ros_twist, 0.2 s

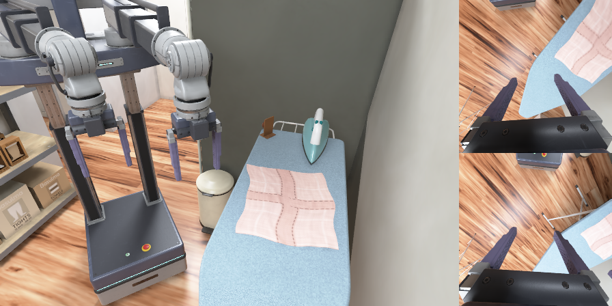R 684 4 1143, 0 0 -100, 0 100 0, 80. L 789 182 1143, 0 0 -100, 1 100 0, 80. Camera 1253 26 1509, -74 38 -56, 45 89 0

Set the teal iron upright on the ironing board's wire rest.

right_twist: {linear: {x: 0.000, y: 0.000, z: 0.000}, angular: {x: 0.00, y: 0.00, z: 0.00}}
right_gripper: {position: 0.080}
left_twist: {linear: {x: -0.084, y: 0.191, z: 0.000}, angular: {x: 0.00, y: 0.00, z: -0.24}}
left_gripper: {position: 0.080}
